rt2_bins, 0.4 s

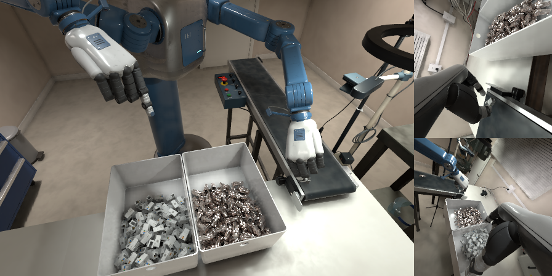R 372 -568 410, 0 0 -100, 100 0 0, 97, tips 21 -16 175, 22 143 178, 9 62 105, -14 57 94, -31 56 85. L 861 -289 118, 45 9 -89, -19 98 0, 17, tips 21 -39 177, 22 -94 179, 9 -62 105, -14 -57 94, -31 -55 85. Camera 826 -852 745, -40 59 -70, 83 55 -2

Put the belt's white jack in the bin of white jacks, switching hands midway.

0 128 128 128 128 128 128 73 128 128 128 128 128 128 128 128 128 128 128 128 128 128 128 136 129 114 128 128 128 245 128 123 128 130 135 128 128 128 128 128 128 128 128 128 128
